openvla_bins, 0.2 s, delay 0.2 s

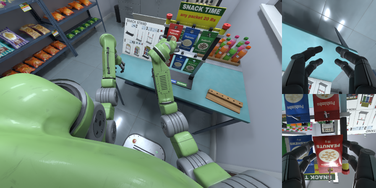R 182 -315 571, 42 -60 68, -89 -41 20, 70, tips 19 -45 147, 18 41 146, -18 43 146, -18 -43 147. L -181 -197 756, 1 36 93, -100 -2 2, 32, tips 18 24 147, 18 -24 147, -18 -24 146, -18 24 146. Base. Camera 639, 0 -51 -86

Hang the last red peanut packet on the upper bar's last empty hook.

128 128 128 128 128 128 152 128 127 128 128 129 128 128 129 128 128 126 128 128 128 128 128 128 128 65 128 128 128 128 128 128 128 128 128 128 128 128 128 128 128
